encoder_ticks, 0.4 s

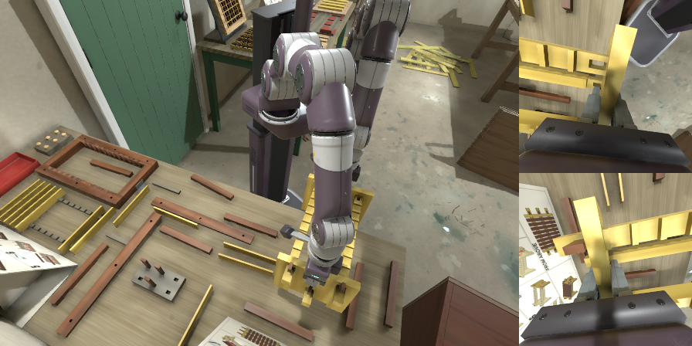R joints 30 43 21 83 -1 32 -57, 450 -417 177, 2 -1 -100, -47 88 -2, 22. L joints -54 46 11 98 -2 22 84, 312 -157 167, 4 -4 -100, -47 88 -5, 22. Torso joints 834. Base. Camera 549 -688 845, -50 43 -75, 64 77 2
2390,2542,2286,2988,2040,2408,1395,22,1429,2576,2176,3157,2023,2294,3006,22,834,0,0,2048

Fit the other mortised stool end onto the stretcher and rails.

2391,2541,2284,2988,2045,2415,1391,0,1423,2621,2149,3084,2028,2354,3006,0,834,0,0,2048
